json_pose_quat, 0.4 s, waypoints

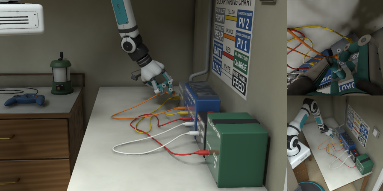R 673 78 85, 52 -24 -82, 75 -34 57, 25, tips 0 28 100, 26 -8 108, 12 11 146, -12 11 145, -25 -8 109. Base. Camera -27 -1052 456, 45 85 -28, 89 -46 0
{"arm": {"position": [0.673, 0.078, 0.085], "rotation": [0.253, 0.802, 0.517, 0.160], "gripper": 0.025, "thumb": [0.000, 0.028, 0.100], "index": [0.026, -0.008, 0.108], "middle": [0.012, 0.011, 0.146], "ring": [-0.012, 0.011, 0.145], "little": [-0.025, -0.008, 0.109]}, "base": [0.000, 0.000, 0.000]}

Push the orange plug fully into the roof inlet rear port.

{"arm": {"position": [0.672, 0.078, 0.081], "gripper": 0.011, "middle": [0.001, 0.009, 0.141], "ring": [0.000, 0.008, 0.140]}}
